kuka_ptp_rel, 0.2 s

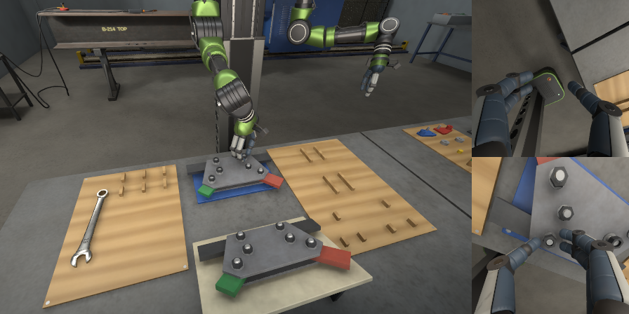R joints 0 14 68 31 -99 55, 520 -168 57, 9 -3 -100, 56 -83 7, 29, tips 0 -24 145, 12 22 146, -12 22 146. L joints 52 -6 108 40 -97 101, 349 452 164, -1 0 -100, 83 -56 0, 55, tips 0 37 146, 12 -35 146, -12 -36 146. Torso joints 843. Base. Camera 1085 -386 537, -73 24 -63, 29 96 4

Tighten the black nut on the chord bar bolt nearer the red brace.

R: PTP_REL {A1 -2.31, A2 2.52, A3 -3.66, A4 -10.82, A5 -5.86, A6 -19.71}
R: GRIP(29.1)
L: GRIP(55.5)
